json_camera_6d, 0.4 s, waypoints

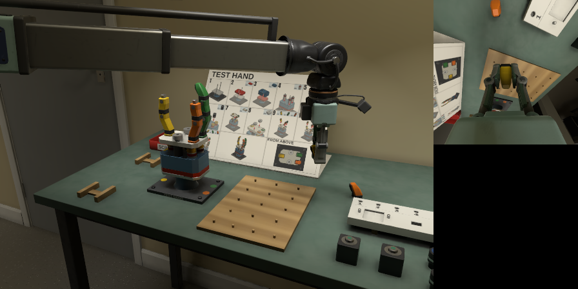R 245 25 876, 3 94 35, -6 35 -93, 21. Base. Camera 456, -2 -94 -35
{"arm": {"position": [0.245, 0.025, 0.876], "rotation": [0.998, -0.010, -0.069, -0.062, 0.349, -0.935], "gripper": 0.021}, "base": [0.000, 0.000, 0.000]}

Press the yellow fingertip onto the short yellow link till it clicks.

{"arm": {"position": [0.164, -0.067, 0.864], "rotation": [0.818, -0.216, 0.533, 0.575, 0.271, -0.772], "gripper": 0.000}, "base": [0.000, 0.000, 0.000]}
